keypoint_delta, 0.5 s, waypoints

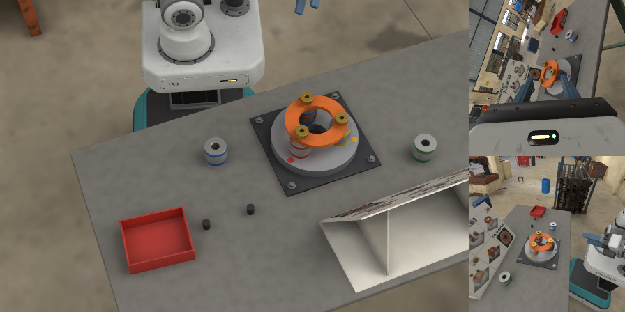R 144 1330 1338, -24 37 -90, -49 76 44, 56. Camera 1559, -2 83 56, 100 2 0

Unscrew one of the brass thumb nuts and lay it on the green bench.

R506494429381559556525568566
